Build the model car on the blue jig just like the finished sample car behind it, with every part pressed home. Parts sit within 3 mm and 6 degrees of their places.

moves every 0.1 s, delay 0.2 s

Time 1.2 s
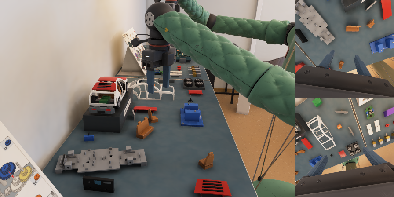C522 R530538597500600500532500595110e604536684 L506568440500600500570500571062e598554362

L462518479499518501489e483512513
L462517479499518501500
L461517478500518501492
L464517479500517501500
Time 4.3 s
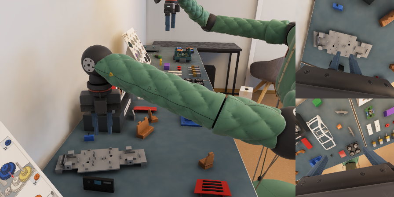C522 R530538597500600500532500595110e605535684 L466594417500600500599500515027e583566374

L501525499
L501519500
L501514501
L501513501
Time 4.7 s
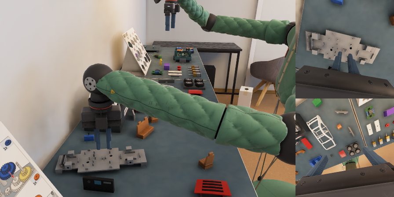C522 R530538597500600500532500595110e605535684 L466606416499600500599501515019e585568373

L502513500
L502510500
L502507500
hold
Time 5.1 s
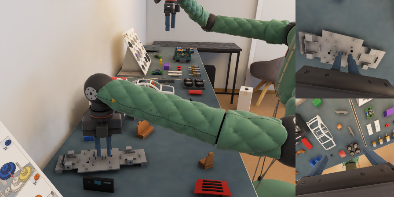C522 R530538597500600500532500595110e605535684 L466613416499600500599501515019e586570373

hold
L501498501
hold
hold
hold
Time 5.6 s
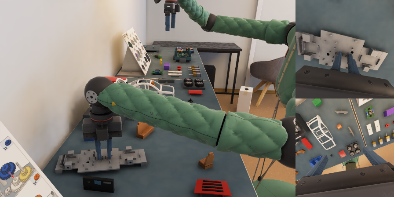C522 R530538597500600500532500595110e605535684 L466614416499600500599501515019e586571373

L501499500
L500500500
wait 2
L502498501500500500481
hold
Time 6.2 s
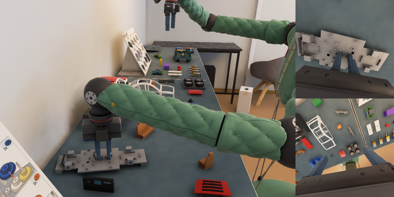C522 R530538597500600500532500595110e605535684 L466615416499600500599501515019e586571373

hold
L501497500
hold
hold
hold
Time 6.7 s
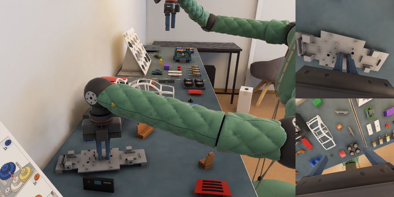C522 R530538597500600500532500595110e605535684 L466615416499600500599501515012e586571373

hold
L502493501
L502487501
L501479500
L501472501e490496507
L501466501
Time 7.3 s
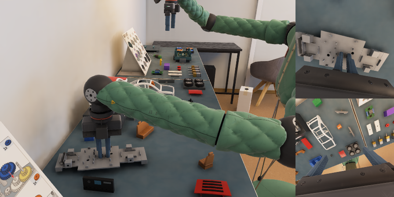C522 R530538597500600500532500595110e605535684 L466612416499600500599501515012e586571373

L502465500500501500500
L505467502500502500500
L508471504500503500500
L514477508500506500500
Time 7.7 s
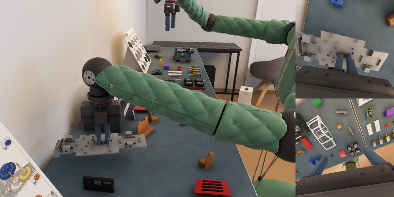C522 R530538597500600500532500595110e605535684 L466599416500600500599500514012e584567373

L520483510500509500500
L528489514500512500500
L535493518500514500500
L539495520500516500500
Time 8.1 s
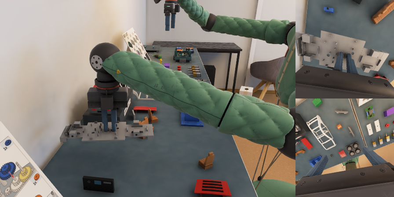C522 R530538597500600500532500595110e605535684 L473591420499600500600501503012e586564371

L542495522500518500500
L543495523500519499500
L542496523501518499500
L541496523501518500500
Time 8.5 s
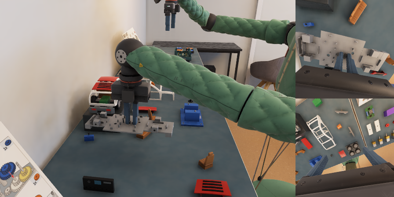C522 R530538597500600500532500595110e605535684 L489590429499600499598501478012e595559365

L540495523500518500500
L538495523500518500500
L535496525500518499500
L530496527501518499500
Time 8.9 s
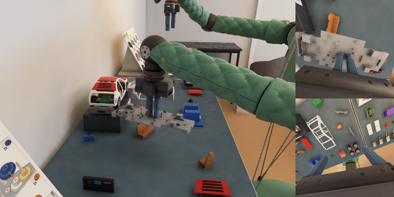C522 R530538597500600500532500595110e605535684 L506589439499600500588500452012e603554359

L526496529501519500500
L523497530500519500500
L522498531500518500500
L522498531500518500500e484513510
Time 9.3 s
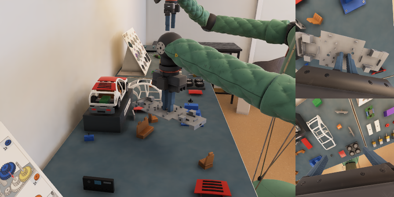C522 R530538597500600500532500595110e605535684 L519588450500600500571500430012e604552358

L522498531500519500500
L521498531501519500500
L521497530501518500500
L522497530500518500500
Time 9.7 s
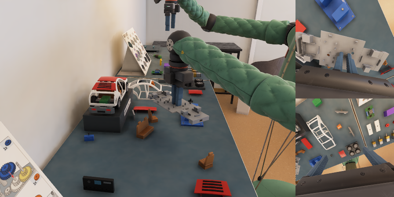C522 R530538597500600500532500595110e604536684 L528588464500600500549500413012e599556361

L521497530500518500500
L521498531500518500500
L521498529500518500500
L520498527500517500500
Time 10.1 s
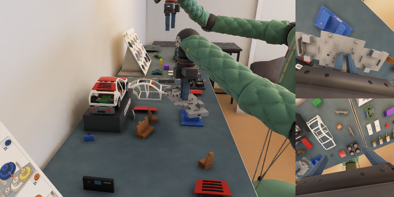C522 R530538597500600500532500595110e604536684 L536588476500600500523500403012e593562366

L518498526500515499500
L515498522500512499500e483505515
L513498517500510500500e488496509
R502498500 L510497512501507501500
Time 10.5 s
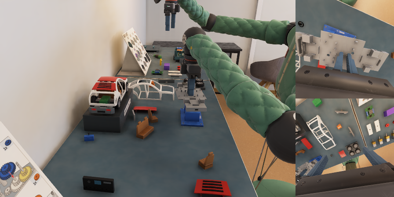C522 R530538597500600500532500595110e604535684 L544588488500600500499500400012e585568374

L507498508501505500500
hold
L501498502
hold
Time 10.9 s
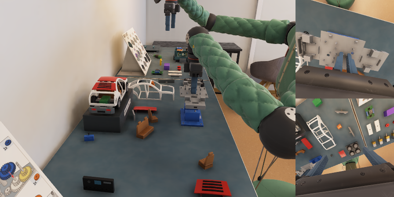C522 R530537597500600500532500595110e604535684 L547588492500600501489501401012e581567376

hold
L502502501
L502508501
L501515500
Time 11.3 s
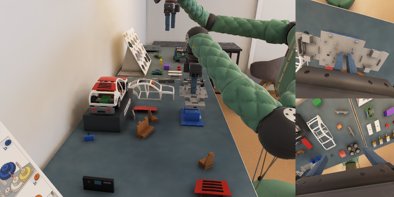C522 R530538597500600500532500595110e604535684 L547588493500600501490501401012e581567376

L500519500
L501523500499499500500
L502523500
L502518500
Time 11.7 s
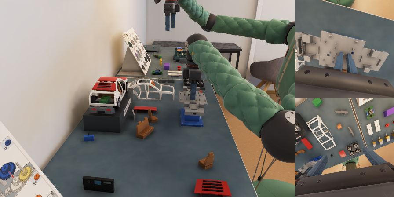C522 R530537597500600500532500595110e604535684 L547596493500600500490501401012e583569375

L501510501
L501504501
hold
hold
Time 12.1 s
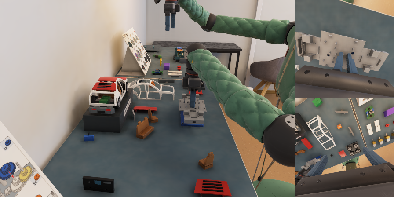C522 R530537597500600500532500595110e604535684 L547604493500600500490500400012e584571375

hold
L501499500
L502501500501500500500
L502502500
L501501500
L501502500
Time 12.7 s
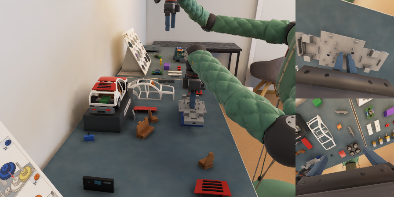C522 R530538597500600500532500595110e604535684 L547605492501600500490500400012e585571374

L501503500
hold
L501502500
hold
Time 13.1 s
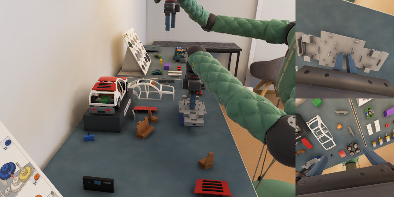C522 R530537597500600500532500595110e604535684 L547606492501600501490501400012e585571374

hold
L501500500
L501498500
L501496500
L501495500
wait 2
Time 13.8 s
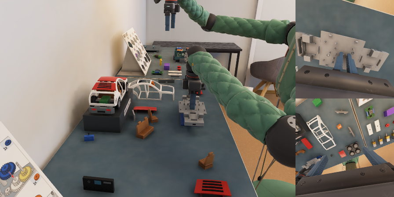C522 R530538597500600500532500595110e604535684 L547606492501600501490501400012e585572374

L501495500499500501514
L501495500499500501507
L501495500500500500500
hold
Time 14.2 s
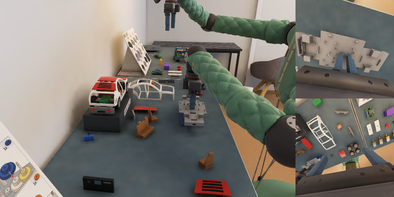C522 R530537597500600500532500595110e604535684 L547606492500600500490500400012e585572374

hold
hold
hold
hold
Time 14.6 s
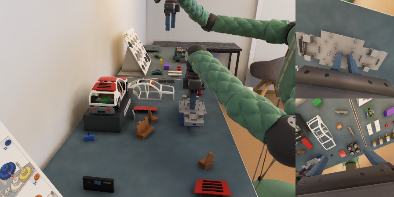C522 R530537597500600500532500595110e604535684 L547605492500600501490501400019e585571374

hold
L502494500
L501488500
L501480501
L500475501
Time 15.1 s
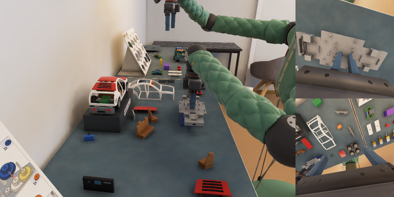C522 R530537597500600500532500595110e604535684 L547604492500600501490501400019e585571374

L497473498500498500500
L494476496500496500505
L489484492500493500500
L483490488500489500504
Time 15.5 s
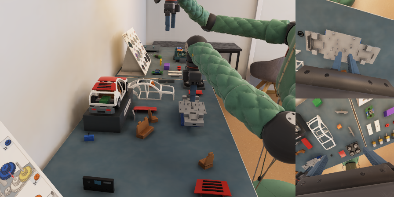C522 R530538597500600500532500595110e604535684 L546595492500600501491501400019e583569375

L478495483499486500500
L474496481499484500500
L471497480500482500503
L470497480500482501505
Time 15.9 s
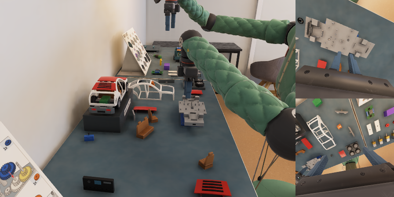C522 R530537597500600500532500595110e604535684 L539591487501600501506500400023e584566373

L469496479500482501500
L469495479500482501503
L469495479500482500500e497498501
L470496479499482500503
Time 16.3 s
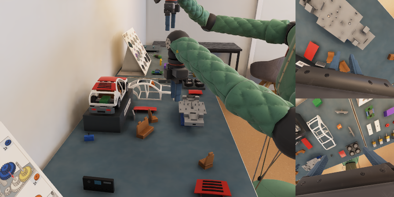C522 R530537597500600500532500595110e604535684 L525590478500600501533501405028e587564371

L470496478499481501500
L470496479500481501500
L470495479500482501500
L471496479499482500504
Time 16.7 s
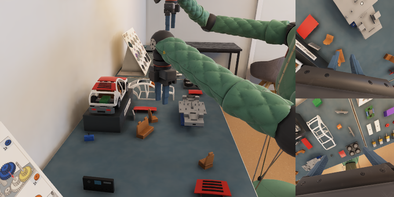C522 R530537597500600500532500595110e604535684 L512589468500600500557500418034e587563371

L469496479499482500500
L468497481500482501503
L468499484500482501500
L466501486499481501500
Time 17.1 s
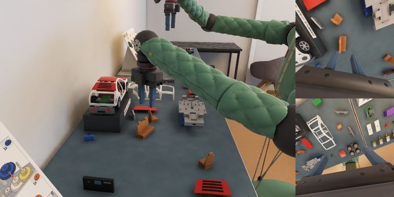C522 R530537597500600500532500595110e604535684 L498588458501600500578500437038e585563372

L464502491499482500500
L462504494500482500503
L462506497500482501500
L461507498499481501500
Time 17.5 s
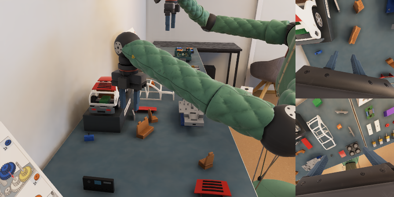C522 R530537597500600500532500595110e604535684 L482589452501600500592500461041e579566377

L460506499499482501500
L460505499499482501503
L464506499500483501500e475504531
L468507499500485501500
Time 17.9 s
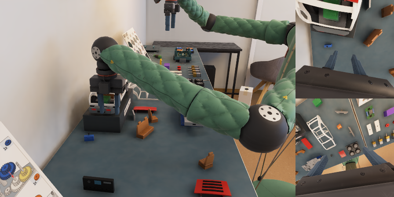C522 R530537597500600500532500595110e604535684 L464592450501600500599500488044e570570387

L476509499499489501500
L484513500499493501500
L491515500500496501500
L495517500500497501504
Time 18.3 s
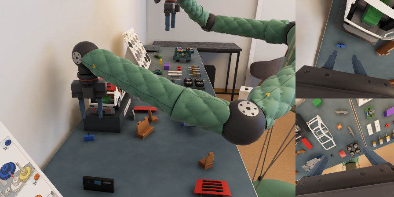C522 R530538597500600500532500595110e605535684 L450596449501600500600499509047e562571397

L498520500
L501522501
L502523501500500500497
L501521501
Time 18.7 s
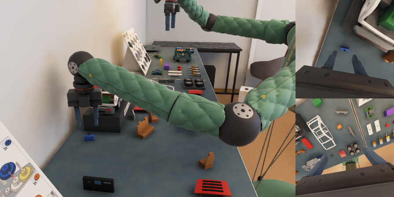C522 R530537597500600500532500595110e605535684 L447605449500600500599500514051e562574399

L501516501
L501511501
L501505500
hold
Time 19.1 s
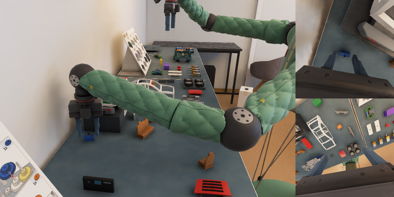C522 R530538597500600500532500595110e605535684 L447614449500600500599500514048e563577399

hold
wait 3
L502498501500500500460
L502498501500500500460
L501498500500500500460
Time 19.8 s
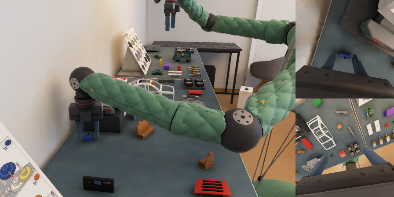C522 R530537597500600500532500595110e605535684 L447616449500600500599500514048e563578399

L501498500500500500467
hold
hold
hold
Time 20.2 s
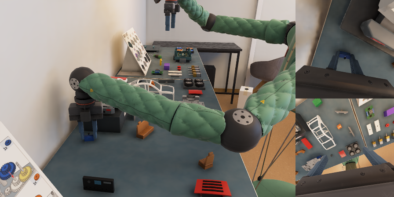C522 R530537597500600500532500595110e605535684 L447616449500600500599500514033e563578399

hold
L502493501
L502487501
L501479501
L501473501
L502466501e491488507
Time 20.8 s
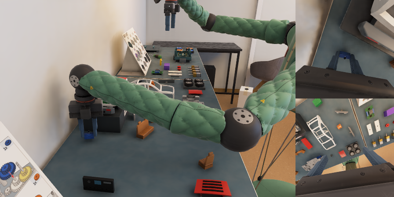C522 R530538597500600500532500595110e605535684 L447613449500600500599500514033e563577399

L504461500
L508462501500503500500
L513467501500505500500
L520476501500508500500
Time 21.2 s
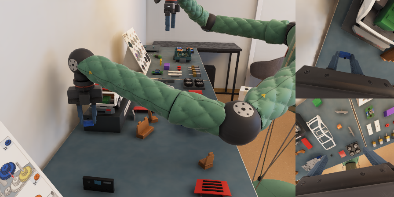C522 R530538597500600500532500595110e605535684 L448599449500600500599500514033e561572398

L527483502500511500500
L533490503500515500500
L538493503500517500500
L541495503500518500500
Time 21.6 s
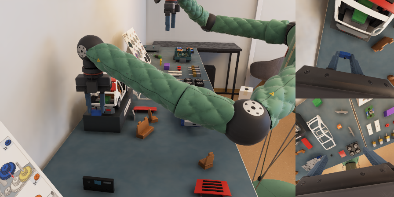C522 R530537597500600500532500595110e604535684 L457590450500600500600500500033e564569393

L543495503500518499500
L542494504501518499500
L541495506501518499500
L540496509500518499500
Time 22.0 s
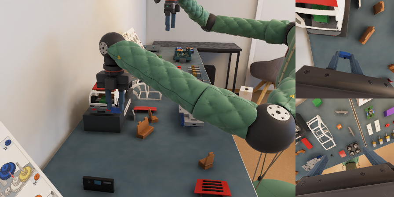C522 R530537597500600500532500595110e605535684 L474589451499600500596501473033e574567383

L539496513500519500500
L538497518500519500500
L536497521500519499500e504498496
L535498525500519499500
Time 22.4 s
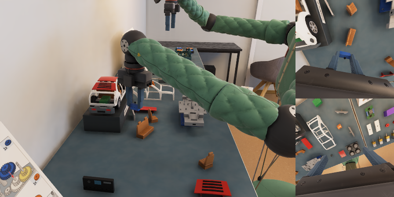C522 R530537597500600500532500595110e605535684 L491588455499600500585501448033e582565375

L533498527501518499500
L534500528501518500500
L533499527500518500500
L534499527500518500500
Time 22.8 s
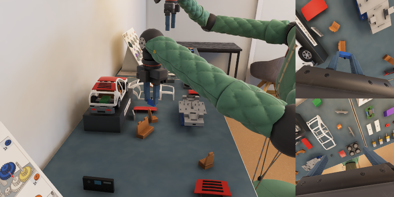C522 R530537597500600500532500595110e604535684 L505587466500600500568500427033e584564373

L533498527500518499500
L534498527500518499500
L534498527500518499500
L534499528500519500500
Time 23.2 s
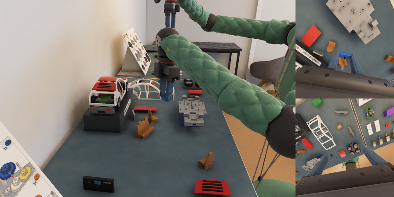C522 R530537597500600500532500595110e604535684 L519588477500600500545500411033e584565374

L533499527500518500500e488506512
L532499526500517500500e488498510
L532499526500518500500e487497511
L530499524500516499500
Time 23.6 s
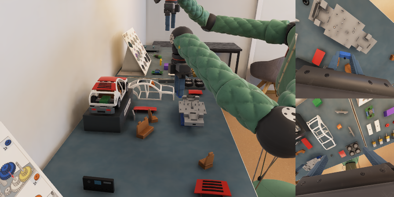C522 R530537597500600500532500595110e604535684 L533588489500600499520499402033e580567377

L525500521501513499500
L519502516501510499500
L515505511500508500500
L510509507500505500500
